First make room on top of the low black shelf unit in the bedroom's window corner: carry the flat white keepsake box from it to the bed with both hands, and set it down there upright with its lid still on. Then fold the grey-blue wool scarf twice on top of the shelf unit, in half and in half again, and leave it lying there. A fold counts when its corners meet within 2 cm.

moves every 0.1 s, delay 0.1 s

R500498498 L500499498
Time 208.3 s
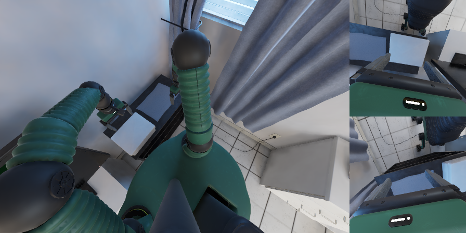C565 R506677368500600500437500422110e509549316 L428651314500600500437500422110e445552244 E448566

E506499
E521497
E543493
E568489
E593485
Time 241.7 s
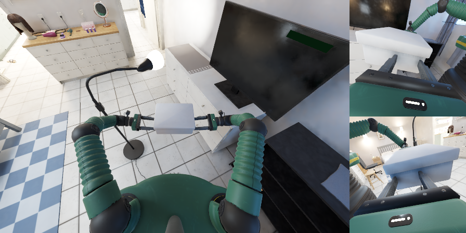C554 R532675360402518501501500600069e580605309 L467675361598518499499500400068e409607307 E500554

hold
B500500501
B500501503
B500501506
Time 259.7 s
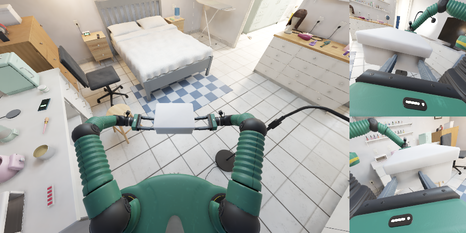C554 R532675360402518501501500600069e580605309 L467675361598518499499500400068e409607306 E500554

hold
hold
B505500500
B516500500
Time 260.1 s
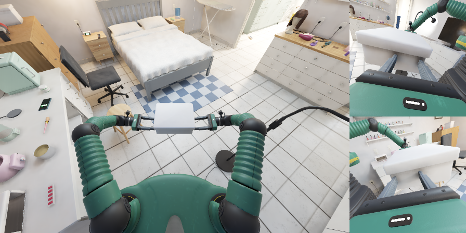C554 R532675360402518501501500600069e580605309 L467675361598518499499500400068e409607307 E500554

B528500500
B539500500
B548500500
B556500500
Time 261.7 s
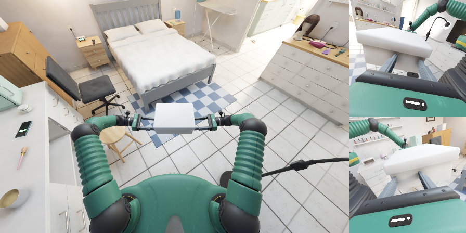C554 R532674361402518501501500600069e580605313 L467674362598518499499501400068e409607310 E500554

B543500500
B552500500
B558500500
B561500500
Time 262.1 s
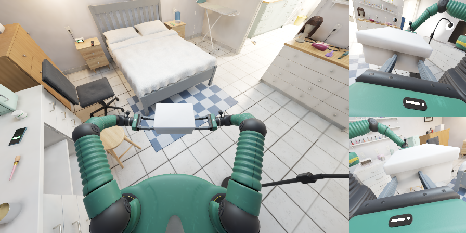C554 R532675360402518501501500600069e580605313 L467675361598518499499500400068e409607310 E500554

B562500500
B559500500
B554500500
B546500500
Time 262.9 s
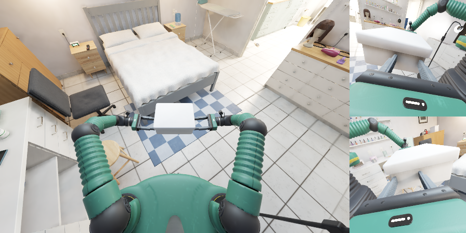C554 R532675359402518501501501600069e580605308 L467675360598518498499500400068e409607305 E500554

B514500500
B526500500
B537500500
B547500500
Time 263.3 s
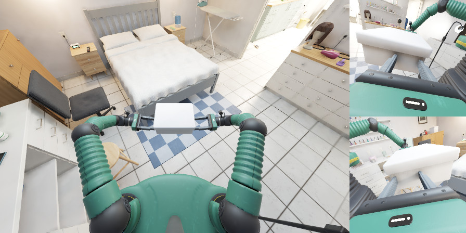C554 R532674361402518501501500600069e580605312 L467674362598518499499501400068e409607309 E500554

B555500500
B560500500
B562500500
B560500500
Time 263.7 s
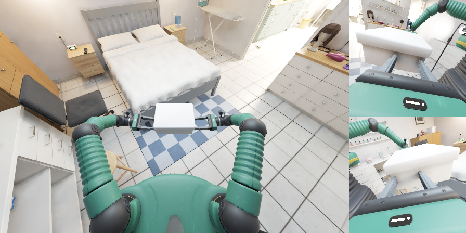C554 R532675360402518501501500600069e580605310 L467675361598518499499500400068e409607307 E500554

B556500500
B550500500
B542500500
B532501499
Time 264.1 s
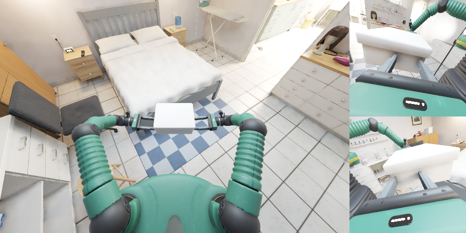C554 R532675359402518501501501600069e580605308 L467675360598518498499500400068e409607305 E500554

B520502499
B509501501
B509501501
B519500500
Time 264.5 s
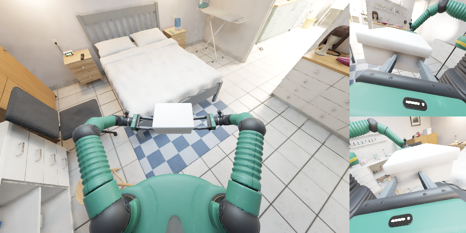C554 R529675361402518501501500600069e576605312 L464675362598518499499500400068e406610309 E500554

B531498500
B542498500
B551499500
B557500500
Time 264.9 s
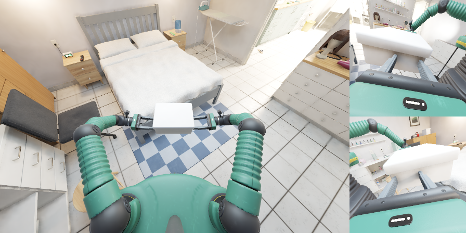C553 R530675363402518501501500600069e576606313 L464674363598518499499500400068e406610311 E500554

B560500500
B561500500
B559500500
B553500500
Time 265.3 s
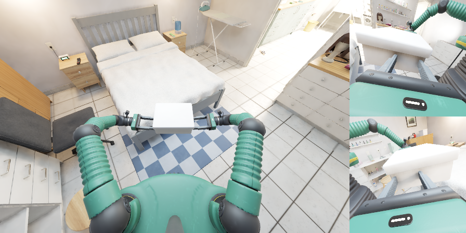C554 R529675362402518501501500600069e576606312 L464675363598518499499500400068e406610310 E500554

B545500500
B535500500
B525501502
B513502502
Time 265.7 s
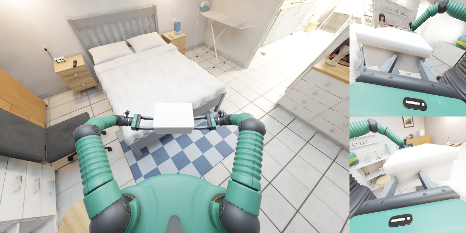C553 R531674363402518501501500600069e579608316 L466674364598518499499501400068e409610313 E500554

B508501500
B515500499
B527499499
B537499499
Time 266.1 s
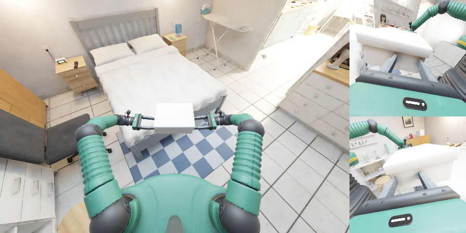C553 R532675365402518501501500600069e580609316 L467675366598518499499501400068e410611314 E500554

B547499499
B555500500
B559500500
B561500500
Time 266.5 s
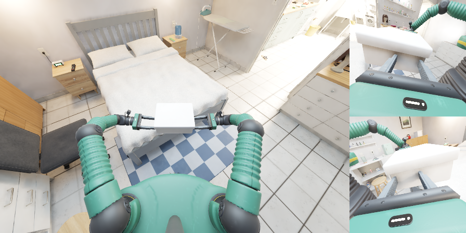C553 R532675365402518501501500600069e580609316 L467675366598518499499500400068e410612313 E500554

B561500500
B558500500
B554500499
B544501500
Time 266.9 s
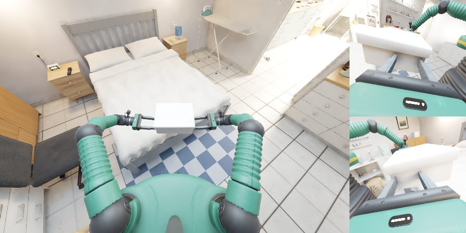C554 R530676362401517501501501600069e576608314 L465676363598519498499500400068e406611312 E500554

B532501501
B520501500
hold
B501499501
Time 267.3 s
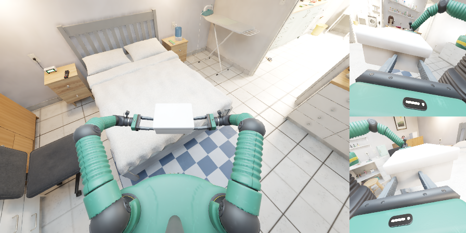C554 R529676361402518501501500600069e577607311 L464676362598518499499500400068e406611308 E500554

B500498503
B501499505
B502499507
B504499509
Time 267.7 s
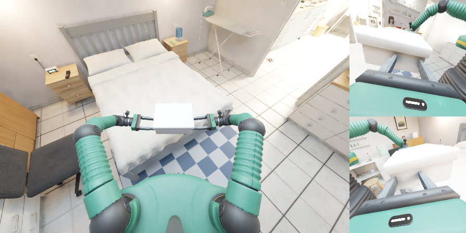C554 R529675362402517501501500600069e576607313 L464675363598518499499500400068e405611310 E500554

B505499510
B505499511
B505498513
B506498515
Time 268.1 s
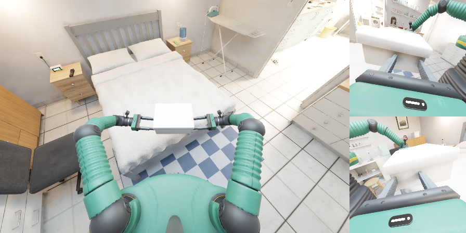C554 R529675362402518501501500600069e576607312 L464675363598518499499500400068e406611309 E500554

B507499515
B508499516
B508498517
B507498517
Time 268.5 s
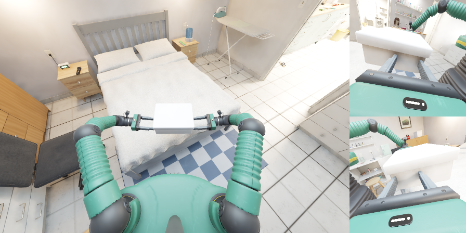C554 R529675362402518501501500600069e576607313 L464675363598518499499500400068e405611309 E500554

B507498517
B507498516
B507498516
B507498516
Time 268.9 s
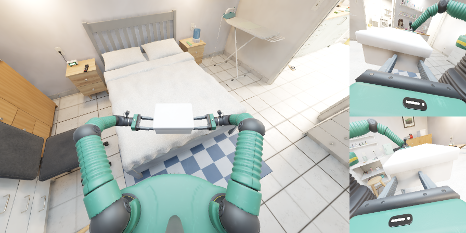C554 R529675362402518501501500600069e576607312 L464675363598518499499500400068e406611310 E500554

B507498515
B506499513
B505499512
B505499511
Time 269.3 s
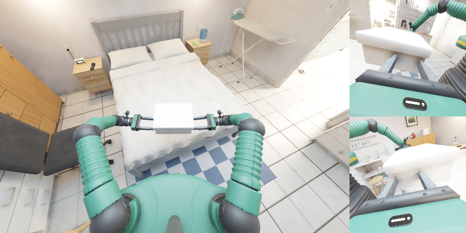C554 R529675362402518501501500600069e576607312 L464675363598518499499500400068e406611309 E500554

B504499509
B503499507
B502499505
B502499503
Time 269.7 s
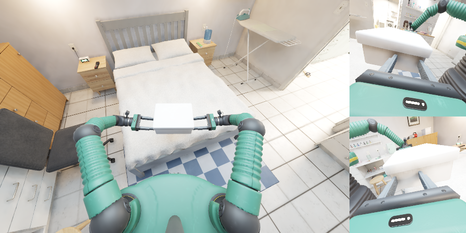C554 R529675362402518501501500600069e576607312 L464675363598518499499500400068e406611309 E500554

hold
B500500501
B501500503
B502500505
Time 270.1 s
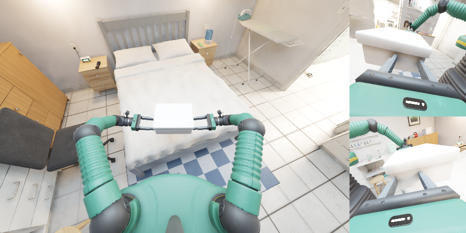C554 R529675362402518501501500600069e576607313 L464675363598518499499500400068e405611309 E500554

B503499507
B504499508
B505499510
B505499512
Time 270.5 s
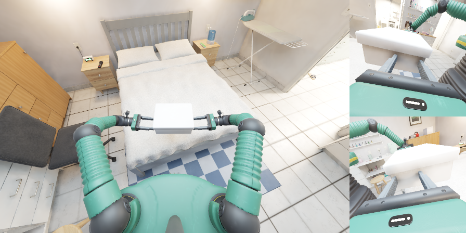C554 R529675362402518501501500600069e576607312 L464675363598518499499500400068e406611310 E500554

B506498513
B506498515
B507498516
B507498516
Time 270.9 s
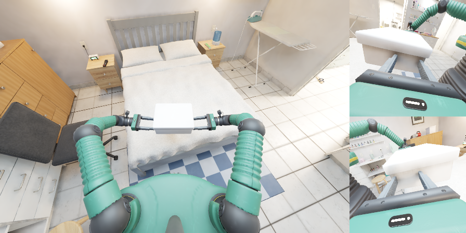C554 R529675362402518501501500600069e576607313 L464675363598518499499500400068e405611309 E500554

B507498516
B508499517
B508499517
B507498516
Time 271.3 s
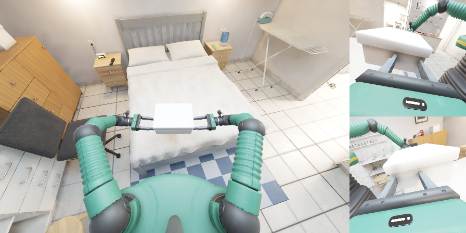C554 R529675362402517501501500600069e575607313 L464675363598518499499500400068e405611310 E500554

B507498516
B507498515
B506498514
B505498513
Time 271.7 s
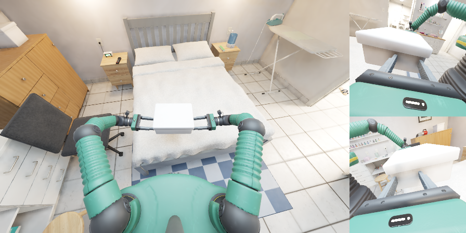C554 R529675362402518501501500600069e576607313 L464675363598518499499500400068e405611309 E500554

B505499511
B504499509
B503499508
B503500506
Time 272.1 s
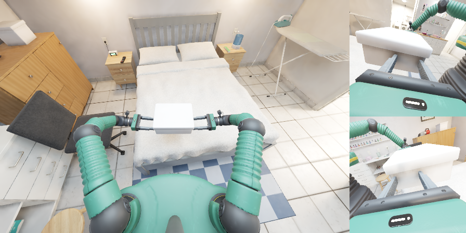C554 R529675362402518501501500600069e576607312 L464675363598518499499500400068e406611309 E500554

B503500504
hold
B502500502
B503500505
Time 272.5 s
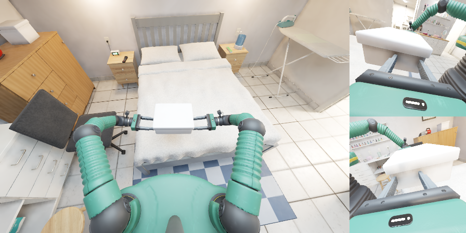C554 R529675362402518501501500600069e576607312 L464675362598518499499500400068e405611309 E500554

B505499508
B506499511
B506499513
B506498514
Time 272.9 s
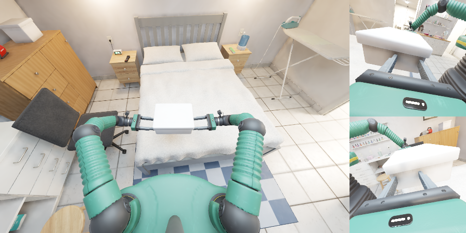C554 R530676361402518501501500600069e577607310 L465676362598518499499500400068e407610308 E500554

B506498515
B506498515
B505498513
B504498511
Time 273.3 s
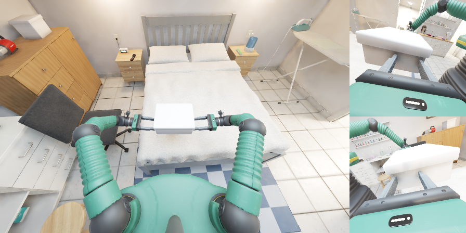C554 R532676360402518501501500600069e580607309 L467676361598518499499500400068e409610307 E500554

B503499508
B501500505
hold
hold
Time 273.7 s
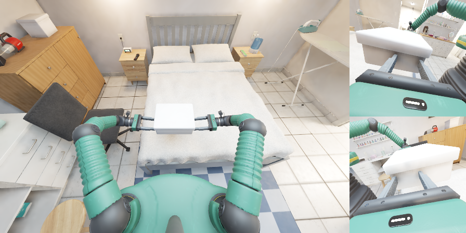C554 R532676360402518501501500600069e580607309 L467676361598518499499500400068e409609306 E500554

hold
hold
hold
R490501498 L510501498
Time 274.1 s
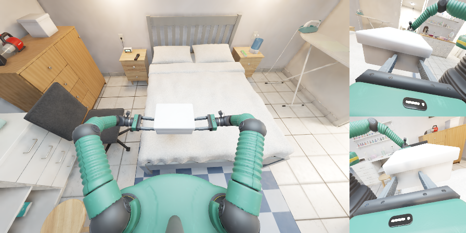C554 R532676360402518501501500600069e580607309 L467676361598518499499500400068e409609307 E500554

R490505498e495505502 L510505498e505505503
R490510498e495510502 L510510498e505510503
R490515498e495514502 L511514499e505514503
R490518498e495517502 L511518499e505517503
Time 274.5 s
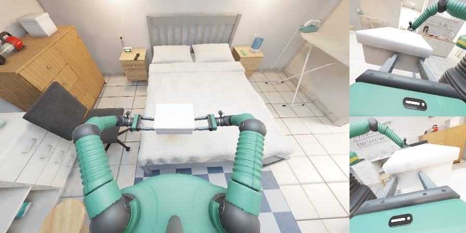C554 R532676360402518501501500600069e580607309 L467676361598518499499500400068e409609307 E500554

R490522498e495521502 L510522498e505521503
R490526498e495525503 L510525498e504524503
R490528498e495526503 L510527498e504526503
R490526498e495524502 L510526498e505524503
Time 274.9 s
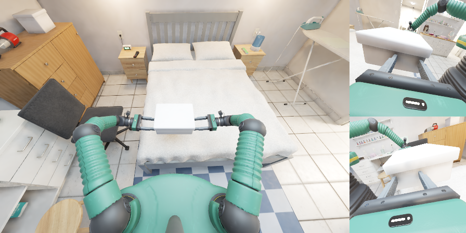C554 R532677360402518501501500600069e580610310 L467677361598518499499500400068e409612307 E500554

R490524498e495523502 L510524498e505523503
R490522498e495521502 L511522498e505521503
R490522498e495521502 L511522498e505521503
R490522498e495521502 L510522498e505521503
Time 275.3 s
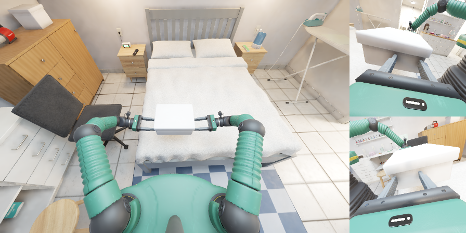C554 R532678360402518501501500600069e580609310 L467677361598518499499500400068e409611307 E500554

R490522498e495521502 L510522498e504521503
R490522498e495520502 L510522498e504521503
R490520497e495519502 L510520498e504520503
R490521498e495519502 L510520498e505520503
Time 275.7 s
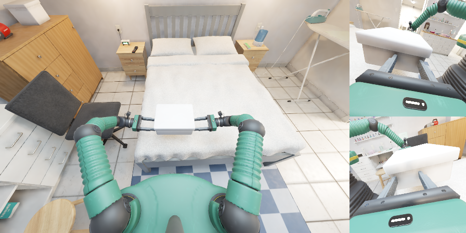C554 R532678360402518501501500600069e580609310 L467678361598518499499500400068e409611307 E500554

R490522498e495521502 L510521498e505520503
R490522498e495521502 L511522498e505521503
R490521498e495520502 L511521498e504521502
R490522498e495521502 L510522498e504521503
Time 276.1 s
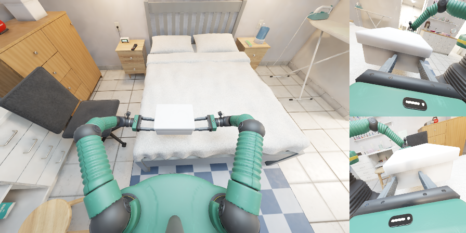C554 R532678360402518501501500600069e580609310 L467678361598518499499500400068e409611307 E500554

R489521498e495520502 L510521498e505520503
R490522498e496521502 L510522499e505521503
R490521498e495520502 L511521499e505521503
R490522498e495521502 L511522498e504521503
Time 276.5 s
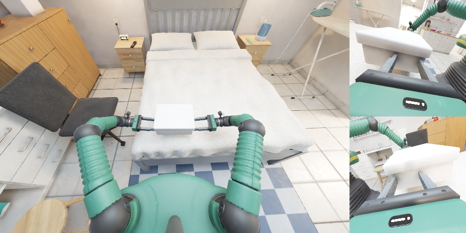C554 R532677360402518501501500600069e580609310 L467677361598518499499500400068e409611307 E500554

R490522498e495521502 L510522498e504521502
R490521498e495520502 L510521498e504520502
R490517498e495516501 L510517498e505516502
R490512498e495512501 L510512498e505511502
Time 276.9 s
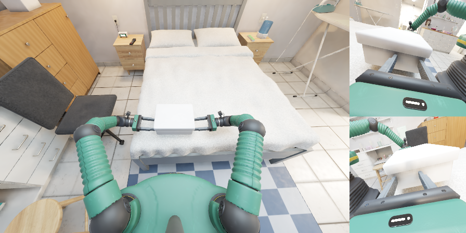C554 R532677360402518501501500600069e580609310 L467677361598518499499500400068e409611307 E500554

R490507498 L511507499e505507503
R490503498
hold
L510500498
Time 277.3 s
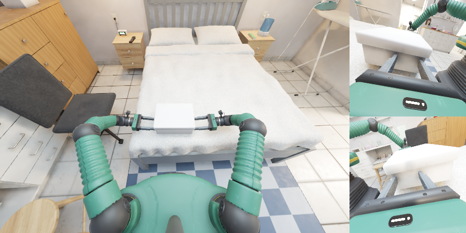C554 R532675360402518501501500600069e580607309 L467676361598518499499500400068e409609307 E500554

hold
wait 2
R490501499 L511501498
R490503499 L510503498
R490504498 L510504498
